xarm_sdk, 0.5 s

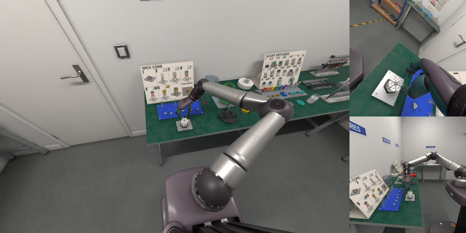R 508 8 892, -5 -1 -100, -7 100 -1, 30, tips 15 24 124, 24 69 126, 6 70 126, -10 41 66, -21 39 59. Base. Head -9 52. Camera 17 141 1516, 61 -9 -79, -15 -99 0
arm.set_servo_cartesian([508.2, 7.8, 892.0, -179.7, -2.6, -176.2])
arm.set_gripper_position(268)
arm.move_thumb(15.2, 24.3, 124.4)
arm.move_index(23.9, 69.4, 125.7)
arm.move_middle(6.1, 69.7, 125.5)
arm.move_ring(-9.7, 40.7, 66.4)
arm.move_little(-21.0, 39.2, 59.4)
base.move(0.0, 0.0, 0.0)
head.move(-8.6, 51.6)

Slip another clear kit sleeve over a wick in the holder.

arm.set_servo_cartesian([545.1, 4.1, 894.2, -179.6, -2.2, -181.3])
arm.set_gripper_position(284)
arm.move_thumb(15.3, 24.0, 124.4)
arm.move_index(23.9, 70.2, 125.7)
arm.move_middle(6.1, 70.7, 125.6)
arm.move_ring(-9.8, 40.7, 66.5)
arm.move_little(-21.6, 39.3, 59.4)
